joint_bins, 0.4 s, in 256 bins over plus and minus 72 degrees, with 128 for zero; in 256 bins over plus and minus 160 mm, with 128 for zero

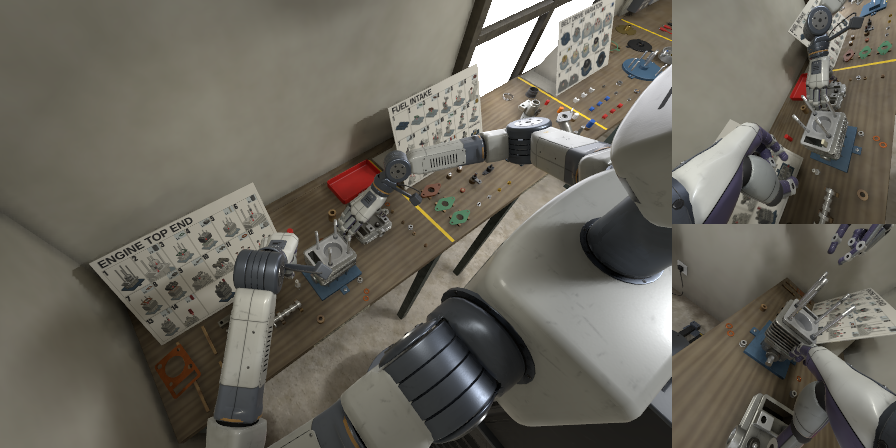R joints 55 32 -85 88 87 -46 -47, 475 -34 92, 0 0 -100, -2 100 0, 96, tips 14 -28 114, 21 121 115, 4 121 115, -13 123 112, -28 118 91. L joints 4 56 -10 132 59 -72 3, 418 238 257, 0 -1 -100, -78 62 0, 14, tips 15 -26 124, 15 -67 125, 7 -44 74, -9 -41 66, -22 -39 60. Torso joints 868. Base. Camera 88 344 950, 44 -31 -84, -58 -82 0

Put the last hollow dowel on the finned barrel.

128 128 128 128 128 128 128 255 128 128 128 128 128 128 128 128 128 128 128 128 128 128 128 112 129 142 130 113 128 151 37 128 128 128 128 128 128 128 128 128 128 128 128 128 128 128 128 128 128 128
